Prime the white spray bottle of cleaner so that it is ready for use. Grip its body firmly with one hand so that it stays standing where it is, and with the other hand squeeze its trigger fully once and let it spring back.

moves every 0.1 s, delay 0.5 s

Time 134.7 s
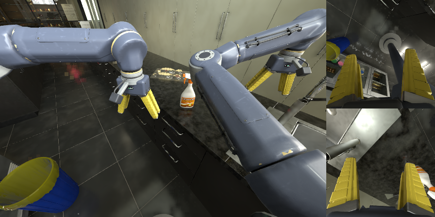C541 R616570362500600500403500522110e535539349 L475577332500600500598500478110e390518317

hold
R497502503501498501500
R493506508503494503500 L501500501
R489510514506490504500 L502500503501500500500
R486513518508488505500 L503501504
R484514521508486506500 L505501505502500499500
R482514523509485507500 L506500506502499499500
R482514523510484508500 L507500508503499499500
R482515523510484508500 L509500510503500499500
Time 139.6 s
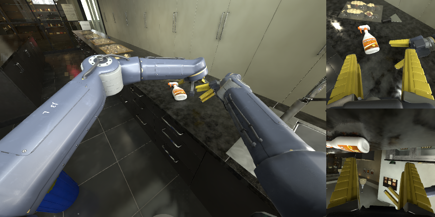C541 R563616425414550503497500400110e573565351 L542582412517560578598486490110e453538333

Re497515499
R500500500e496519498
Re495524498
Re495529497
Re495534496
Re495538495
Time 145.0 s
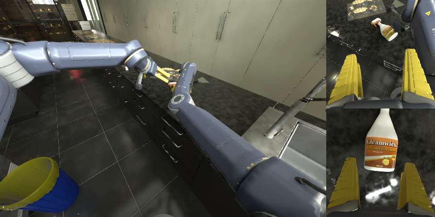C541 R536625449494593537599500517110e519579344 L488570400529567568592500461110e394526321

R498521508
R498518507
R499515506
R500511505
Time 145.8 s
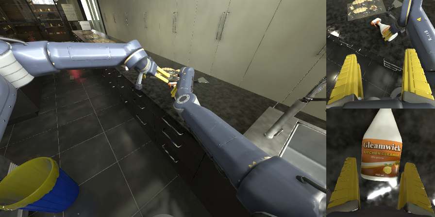C541 R535635453494593537599499517110e527581346 L488570400529567568592500461110e394526321

R500500500500500500460
R500500500500500500460
R500500500500500500460
hold
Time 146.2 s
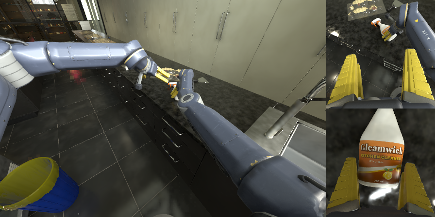C541 R535638454494593537599500517110e530580347 L488570400529567568592500461110e394526321

hold
R500500500500500500460
R501500500500500500490
R501499500500500500490
R501499500500500500490
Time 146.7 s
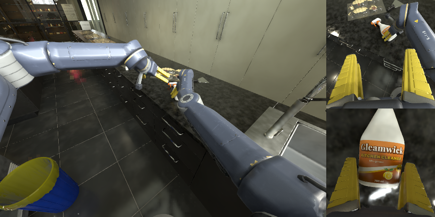C541 R535638454494593537599500517106e530581347 L488570400529567568592500461110e394526321

hold
hold
Re502505499
Re505509499
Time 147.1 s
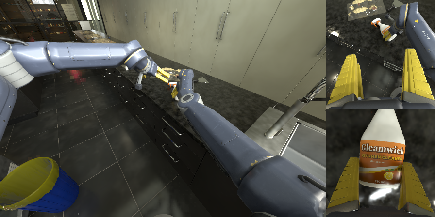C541 R534638454493593537599500517099e530580347 L488570400529567568592500461110e394526321

R501499500e505510499
Re506509499
Re507508499
Re507508499
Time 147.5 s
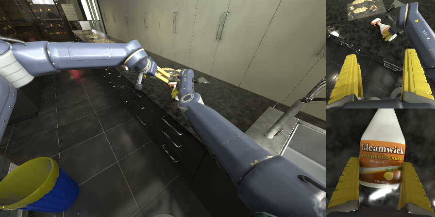C541 R535638454493593537598500517099e531581347 L488570400529567568592500461110e394526321

Re507508499
Re508507500
Re509506500
Re509506500
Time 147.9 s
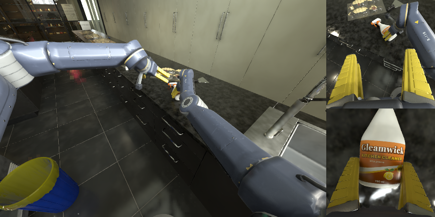C541 R535638454493593537598500517099e534584346 L488570400529567568592500461110e394526321

Re509506500
R502500495500502499500
R503500487500505499500
R504500478500507500500e491540483
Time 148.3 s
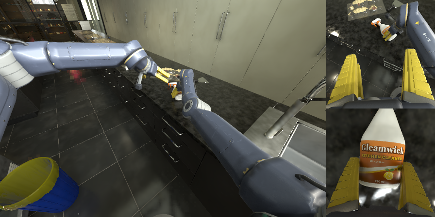C541 R535638454493593537598500517099e537587346 L488570400529567568592500461110e394526321

R505500472500509500500
R507500469499510499500
R506501467499511499500
R507501466499511500500
